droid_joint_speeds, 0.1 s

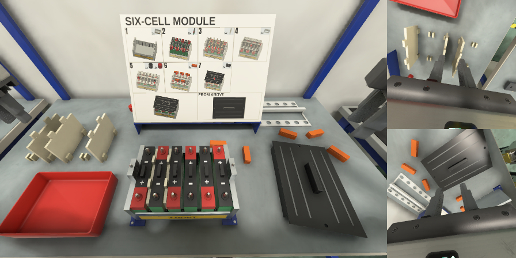R joints 128 79 -107 125 -73 102 -17, 320 -320 216, 0 0 -100, -90 44 0, 36. L joints 130 80 -120 105 -81 97 24, 377 417 179, -1 -1 -100, -1 100 -1, 28. Torso joints 412. Base. Head 0 49. Camera 118 0 432, 66 0 -75, 0 -100 0

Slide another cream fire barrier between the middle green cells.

[0.00, 0.00, 0.00, 0.00, 0.00, 0.00, 0.00, 0.67, -0.22, 0.01, -0.06, -0.33, -0.12, -0.23, -0.35, 0.74, 0.000, 0.000, 0.000, 0.00, 0.00, 0.00]
